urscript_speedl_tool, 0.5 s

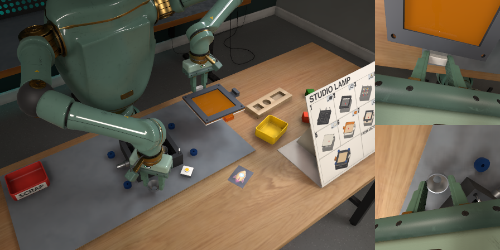R -104 781 574, 0 100 0, -96 -1 29, 39. L 37 715 961, 0 100 0, -87 0 -50, 31. Base. Camera 828, 0 69 73, 100 1 0

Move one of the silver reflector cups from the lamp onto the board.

speedl(in_tool([0.001, 0.000, 0.024, 0.00, 0.00, 0.00]), a=5) # right
rq_move(171) # right
speedl(in_tool([0.000, 0.000, 0.000, 0.00, 0.00, 0.00]), a=5) # left
rq_move(206) # left
set_base([0.000, 0.000, 0.000])
